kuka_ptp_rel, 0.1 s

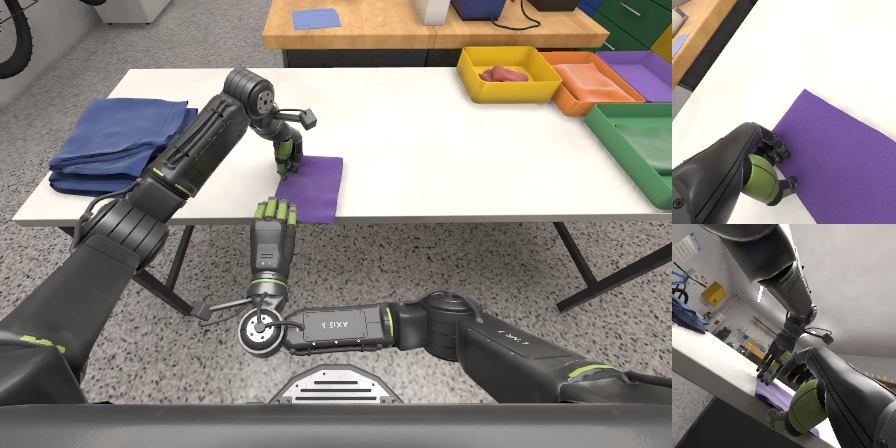R joints 34 -3 -91 95 -60 -94 84, 425 126 38, 83 0 -55, 55 0 83, 50, tips 15 15 124, 21 79 125, 4 79 125, -12 80 121, -27 82 110. L joints 59 18 -47 73 45 -88 14, 582 113 23, -26 10 -96, -89 36 28, 26, tips 15 -27 124, 21 -68 126, 4 -67 125, -13 -68 122, -27 -69 109. Torso joints 348. Base. Head 0 55. Camera 94 1 506, 57 0 -82, 0 -100 0

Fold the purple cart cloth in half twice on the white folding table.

L: PTP_REL {A1 -0.01, A2 -0.05, A3 0.09, A4 -0.11, A5 -0.16, A6 0.15, A7 0.35}
L: GRIP(28.3)
